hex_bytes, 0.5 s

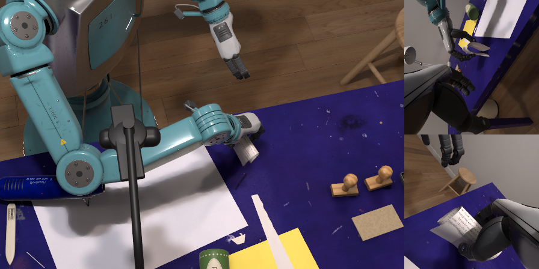R 172 1261 679, 0 100 2, 87 -2 50, 26, tips 16 26 124, 21 65 125, 4 69 125. L 168 1224 879, 42 90 6, -29 7 96, 59, tips 15 -10 124, 21 -84 126, 4 -85 125. Camera 2065, 6 88 48, 100 -7 0

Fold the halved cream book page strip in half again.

80080278C8087E3800D098028197FE8007DB7F68007DE800800800800800800800622800800800800800800800800800
